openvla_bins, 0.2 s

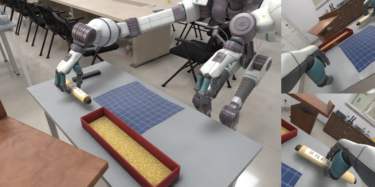R -318 -28 1011, 1 84 55, -73 38 -56, 33, tips 22 29 153, 30 82 155, 6 82 154. L 246 1 801, 2 84 55, 76 -37 54, 44, tips 22 -26 153, 30 -91 155, 6 -90 155. Base. Camera 1363, -2 -84 -55

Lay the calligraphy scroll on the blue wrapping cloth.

137 120 125 128 128 128 39 128 128 128 128 128 128 128 128 128 128 128 128 128 128 128 95 128 128 128 128 128 128 128 128 128 128 128 128
